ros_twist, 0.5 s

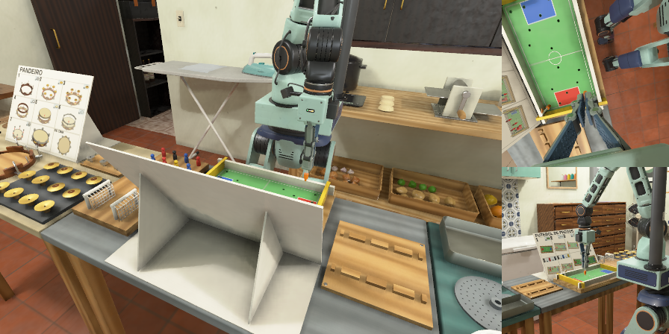R 327 150 947, 0 0 -100, -100 1 0, 4. Base. Camera 960 274 1296, -79 -36 -50, -42 91 1

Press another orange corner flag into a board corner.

twist: {linear: {x: -0.016, y: 0.052, z: -0.070}, angular: {x: 0.00, y: 0.00, z: 0.00}}
gripper: {position: 0.000}
cmd_vel: {linear: {x: 0.000, y: 0.000}, angular: {z: 0.000}}
